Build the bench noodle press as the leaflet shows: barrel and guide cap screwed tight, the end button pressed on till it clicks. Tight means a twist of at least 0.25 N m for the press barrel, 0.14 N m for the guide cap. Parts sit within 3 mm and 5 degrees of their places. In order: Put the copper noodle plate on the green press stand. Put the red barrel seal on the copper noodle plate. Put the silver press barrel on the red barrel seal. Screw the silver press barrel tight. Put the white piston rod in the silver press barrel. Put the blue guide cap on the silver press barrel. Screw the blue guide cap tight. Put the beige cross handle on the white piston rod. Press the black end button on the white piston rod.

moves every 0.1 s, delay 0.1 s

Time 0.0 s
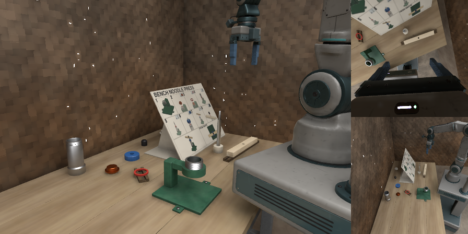C514 R564503479499600501582500557110e595422400

hold
R500497500
R500491500e500491500
R500482500e500482500
R500475500e500476500
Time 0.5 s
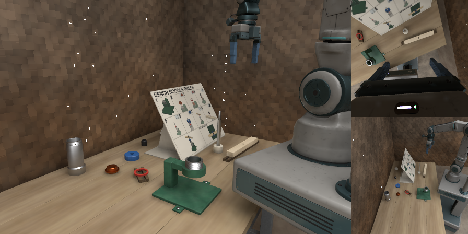C514 R564500479499600501582500557110e595421399

R500473500e500477499
R500474500e500478499
R500478500e500478500
R500481500e500478501
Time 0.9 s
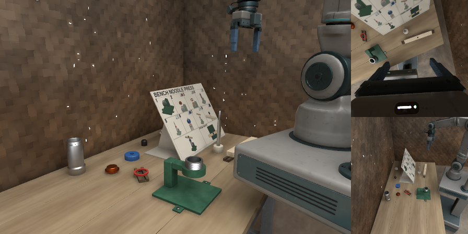C514 R564490479499600501582500557110e595412399

R500487500e499480502
R500494500
hold
hold
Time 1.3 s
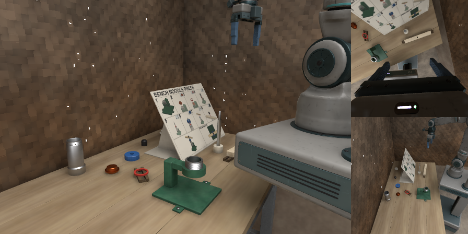C514 R564486479499600501582500557110e595404400

hold
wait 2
B500500493
B500500478
B500500457
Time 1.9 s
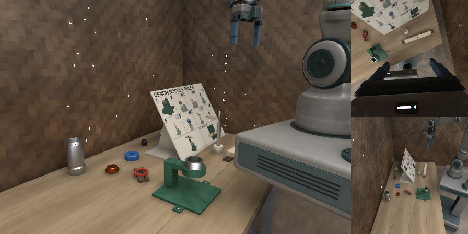C514 R564485479499600501582500557110e595405399

R501500501 B500500441
B500500432
R501500500 B500500432
B500500437
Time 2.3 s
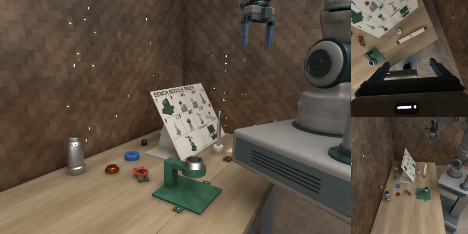C514 R578485484500600501589500545110e597405401

B500500448
B500500465
B501500484
R499500500 B509500498
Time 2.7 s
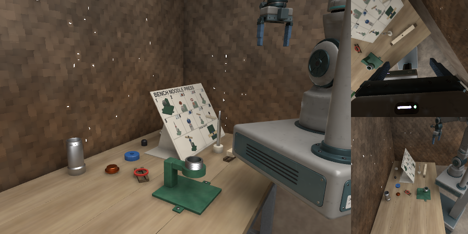C514 R593485487500600501595500531110e599405401

B524500502
B541500502
B552500501
B556500500
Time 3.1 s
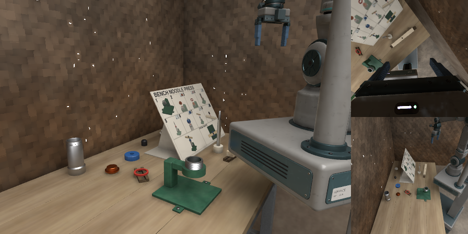C514 R591485495500600501595500530110e597404409

B551500500
R500499499 B539500500
B522500500
hold
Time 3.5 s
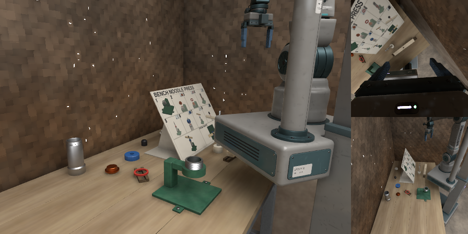C514 R584486515500600500595500531110e591405429

hold
hold
hold
R498501500500500500460
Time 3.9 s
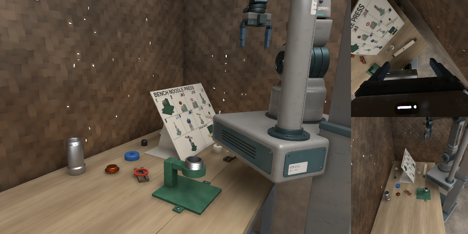C514 R584485516500600501595500531110e590404430

R489506494500500500460
R476513488500500500463
R463520482500501500500
R456524479
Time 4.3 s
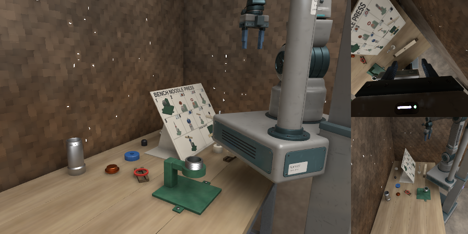C514 R580488514500600501595500530062e590404429

R453526477500501500500
R452527476
R452527476500501500500
R452527477
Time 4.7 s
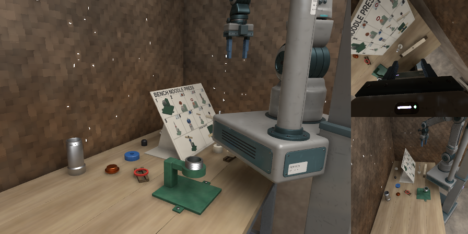C514 R561498505500600501596500529062e589404428

R452527477
R451527477
R451527477500501501500
R452526477
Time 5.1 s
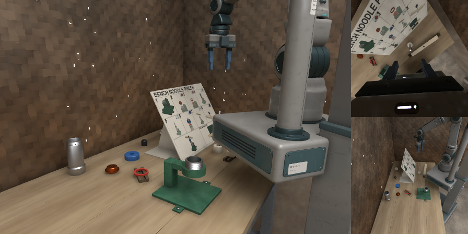C514 R541509495500600501596499528062e585405434

R452526477500501500500
R451526477500501500500
R451527477
R452527477500501501500
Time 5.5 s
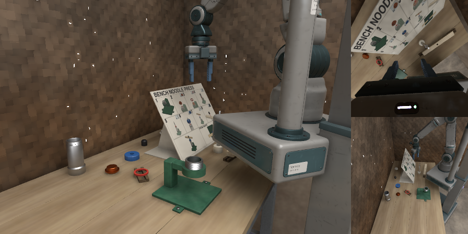C514 R521520486501600501596499527062e577407445

R452526477
R451526477
R451527477
R452528477500501501500
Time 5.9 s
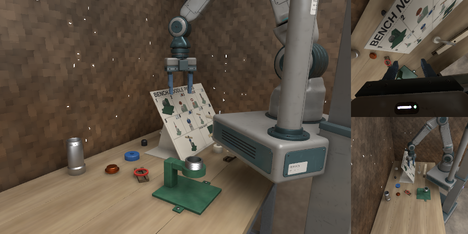C514 R502531476500600500597500526062e563412454

R453529478
R453529478
R454531479500501500500
R455533479
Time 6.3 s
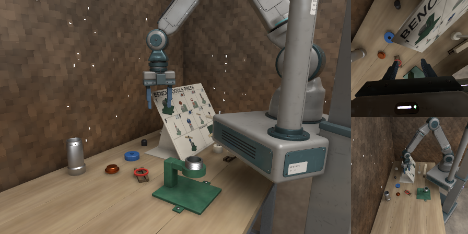C514 R482543467500600500597500525062e544422459

R457536480
R458538480500501501500
R459539481
R460540481500501501500
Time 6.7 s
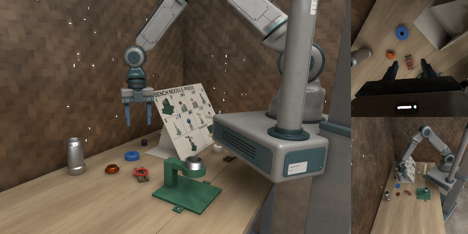C514 R465557459501600500597499523062e526435458

R461540481
R463540482500501501500
R470536487
R480532492e481533496
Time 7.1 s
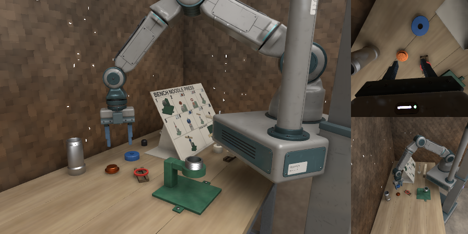C514 R449574451500600500598500522062e511453454

R490522496e489522500
R496513499
R499505500
R500502501500501500500
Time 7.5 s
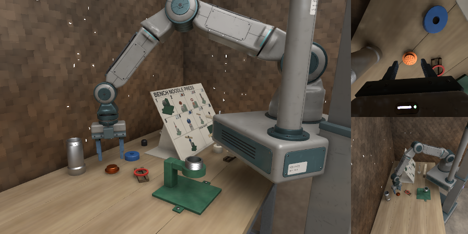C514 R443584448500600500598500522062e506463453

hold
hold
hold
R502508498
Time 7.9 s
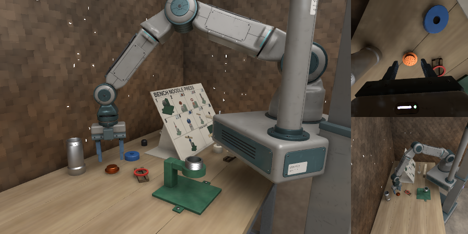C514 R443584449500600500598500521062e505463453

R502516496
R502519497
R500514499
R501509500
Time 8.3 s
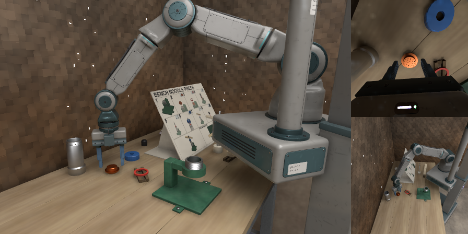C514 R444590448500600500598500521062e504466452

R501506499
R500503500
hold
R500500500
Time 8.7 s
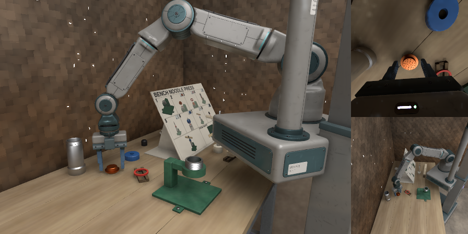C514 R444592447500600500598500521062e503468452

R500500500500500500460
R500500500500500500460
R500500500500500500460
R501500500500500500490
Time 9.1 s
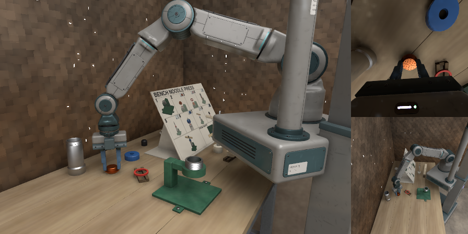C514 R444592447500600500598500521036e503468452

R501500500500500500490
R500500500500500500490
R500500500
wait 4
R502487499500499500500
R506475497
R517465492500498501500
R531464485500498500500
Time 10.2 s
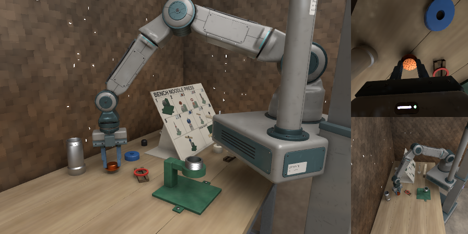C514 R444588447500600500598500522036e505464451

R540466480500498500500
R544470478500498499500
R545474478500498499500
R545474479
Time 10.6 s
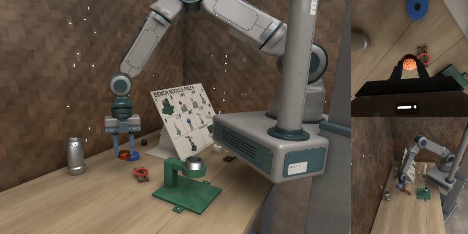C514 R459575440499600500597501525036e513447447

R545474478500498500500
R545474478500498500500
R545475478500498500500e530469488
R546476478500498499500e531471488
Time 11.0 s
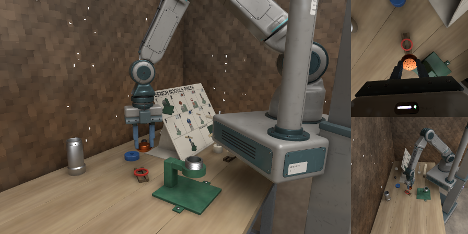C514 R477565431499600500596501527036e524432441

R547480477500498499500e530474486
R548485476500498500500e529478483
R548491476500498500500e526482482
R546495478e522486483
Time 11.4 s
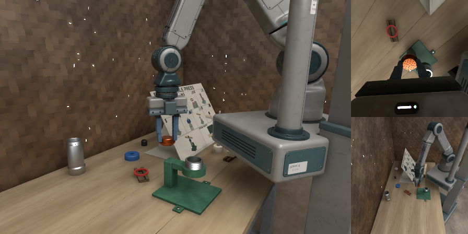C514 R495557422499600500596501530036e537421435

R537501482500499499500
R526505487500498499500
R513508493
R505507497
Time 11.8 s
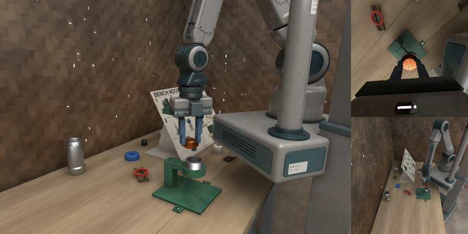C514 R511557414500600500595500532036e543417429

R501504500
R500502500
hold
hold
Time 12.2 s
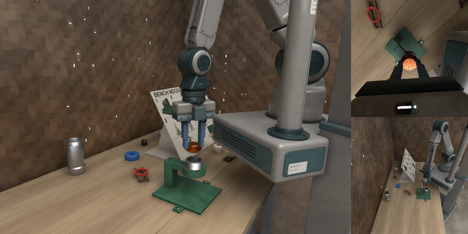C514 R512559413500600500595500532036e541418428

hold
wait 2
R500500499
R501501498
R501502496
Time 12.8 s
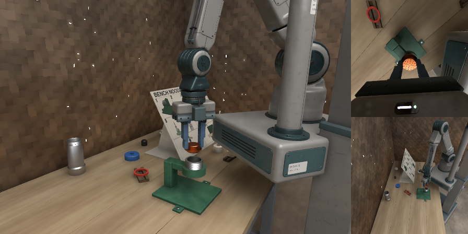C514 R512559413500600500595500532036e541418427

R501502496
R500502495
R500503495
R501503495
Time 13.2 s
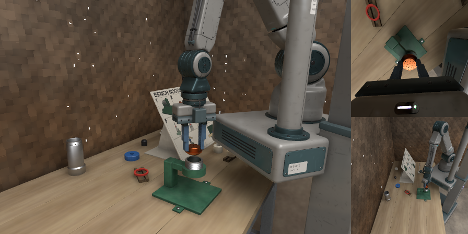C514 R512560412500600500595500532036e540419426

R501502495
R501502496
R500502496
R500503497
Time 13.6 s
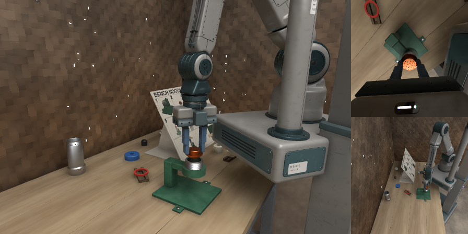C514 R512561410500600500595500532036e538420424

R500503498
R501503499
R500503500
R500503500
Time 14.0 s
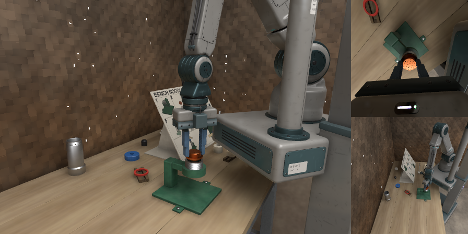C514 R512563409500600500595500532036e537421422

R500503500
R500503500
R500503500
R500502500
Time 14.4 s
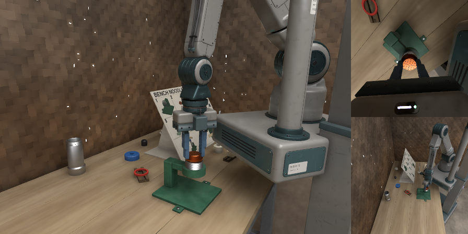C514 R512564409500600500595500532036e536422422

R500501500
hold
hold
R500499500
hold
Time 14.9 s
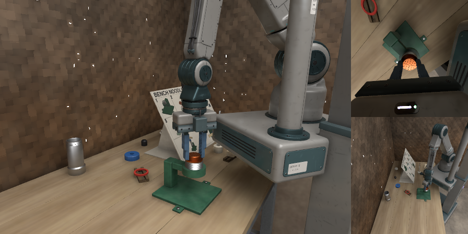C514 R512565409500600500595500532036e535422422

hold
hold
R500500500500500500516
hold
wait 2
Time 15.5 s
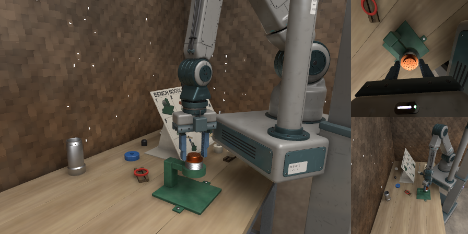C514 R512565409500600500595500532052e535422421

R499496501
R496486504
R488479510500500501516
R474480520
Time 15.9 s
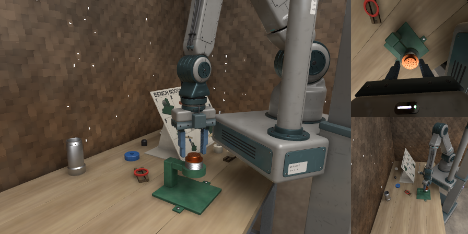C514 R511561410500600500595500532055e537421423

R462488528
R455496532
R456504532
R458515530
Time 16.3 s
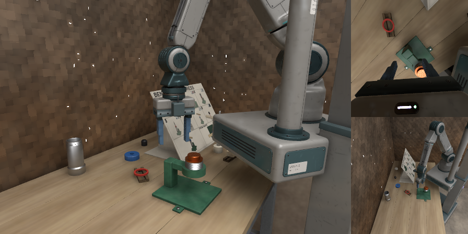C514 R496557421500600500595500532068e537420433

R461525528500500500500
R464534526
R467537524
R470538522
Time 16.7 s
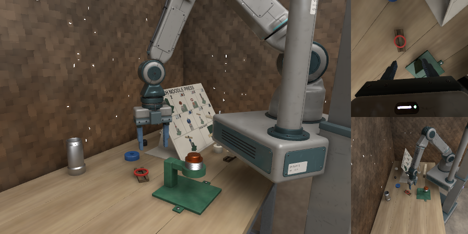C514 R480568432500600500595500532068e525431441

R473536519
R482532514
R490524507
R496515503
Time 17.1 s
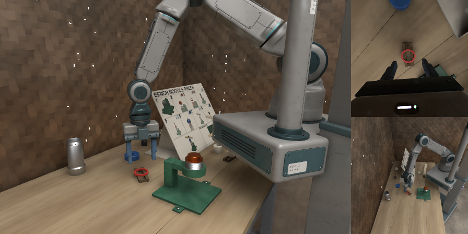C514 R471582439500600500595500532068e514445446

R498508501
R500504500
R500502499
hold
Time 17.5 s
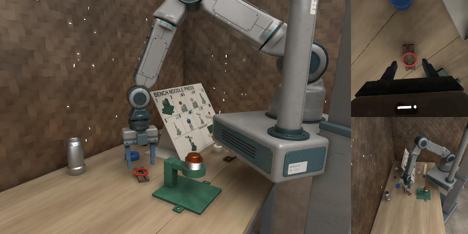C514 R470585439500600500595500532068e511449446

hold
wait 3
R501508500e497507505
R501516500e493513504
R501517500e492513502
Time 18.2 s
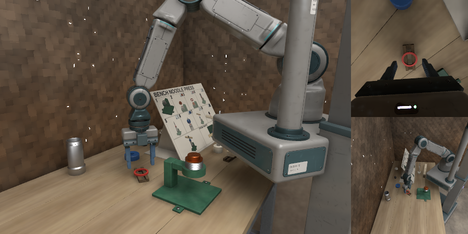C514 R470586439499600500595500532068e511449446

R500511500e495508499
R500505500e497504499
Re499502499
hold
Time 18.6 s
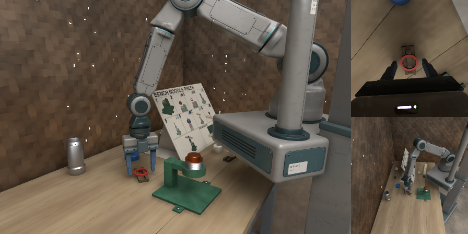C514 R471592439500600500595500532068e509454447

R500500500
hold
R500500500500500500460
R500500500500500500460
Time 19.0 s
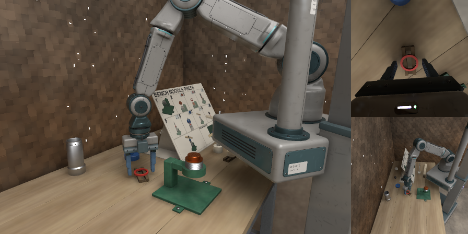C514 R470592439500600500595500532068e509454447

R500500500500500500460
R500500500500500500490
R500500500500500500490
R500500500500500500490
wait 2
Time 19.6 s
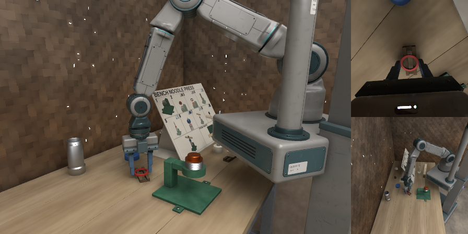C514 R470592439500600500595500532049e508454447

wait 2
R501488500500495500500
R502476500499490500500
R504464497499485500500
R509459494500482500500
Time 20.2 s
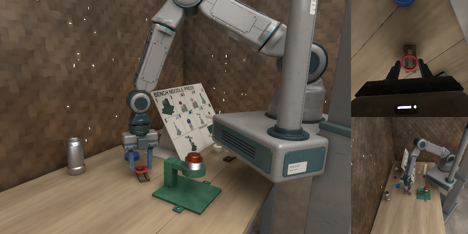C514 R470587439499600500592501539049e511450448

R514458489500479500500
R520460485500479499500
R525466481500480499500
R528472478500480499500
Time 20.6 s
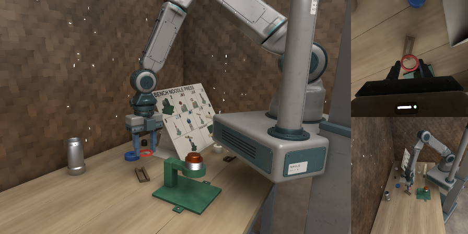C514 R476571435499600500578501562049e521437449

R533480474500480499500
R536485472500479499500
R537489471500479500500
R537489471500480500500
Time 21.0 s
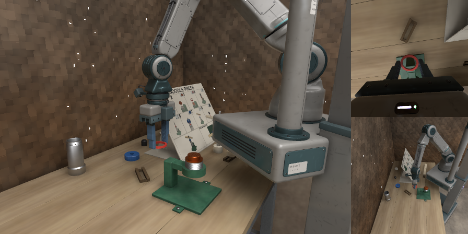C514 R488562425500600500558500582049e530428445

R537490471500480499500
R536491472500481499500
R528497478499483499500
R519503486499487500500
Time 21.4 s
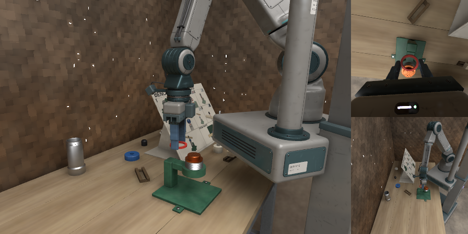C514 R503558413500600500533500595049e537421438

R509506494500492500500
R503506498500495500500
R500504499
R500503501
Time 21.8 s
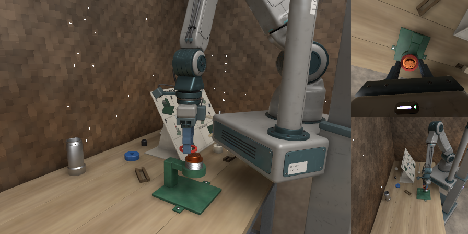C514 R508559409500600500519500598049e536421435

R500501500
hold
hold
hold
hold
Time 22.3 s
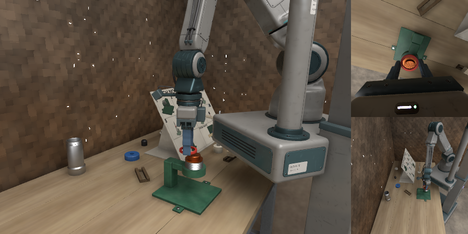C514 R508560409500600500519500598049e536422435

R501500500
R503501500
R505501499
R505501498
R505501498
R505501499
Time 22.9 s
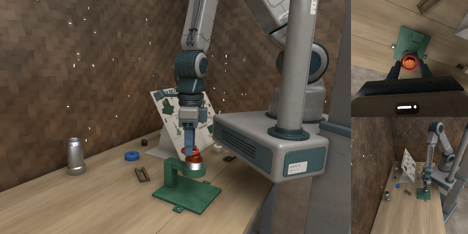C514 R510560409500600500519500598049e536421434

R506501500
R506501499
R504502499
R502503499
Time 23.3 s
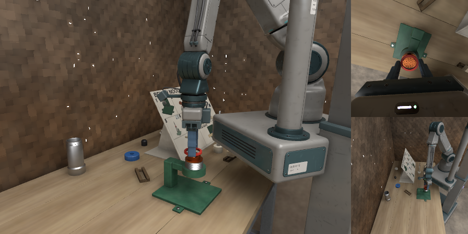C514 R512561409500600500519500598049e536421433

R501504500
R500504500
R500504500
R500505500
